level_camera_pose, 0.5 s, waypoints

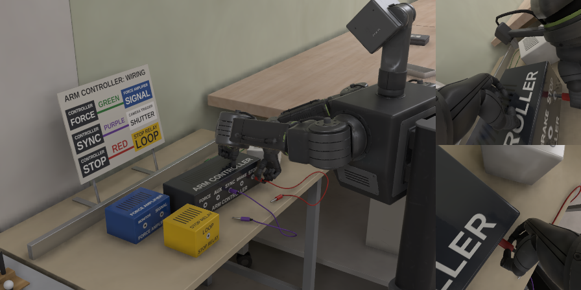R 137 880 1743, -49 71 -51, 49 71 51, 2, tips 13 28 89, 15 48 91, 6 37 53, -8 36 47, -18 35 42. L 39 816 1766, -3 99 13, 18 14 -97, 14, tips 14 -21 90, 14 -58 91, 5 -37 62, -8 -34 56, -18 -33 50. Base. Camera 1736, 0 39 92, 100 1 0
R534720686451571449549571551002t500500500i500500500m500500500r500500500l500500500 L510704691497599513518514403014t500500500i500500500m500500500r500500500l500500500 B500500500

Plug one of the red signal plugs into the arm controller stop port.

Rt500499500i500501500r500499500 L510706692497599514518514403023t504509503
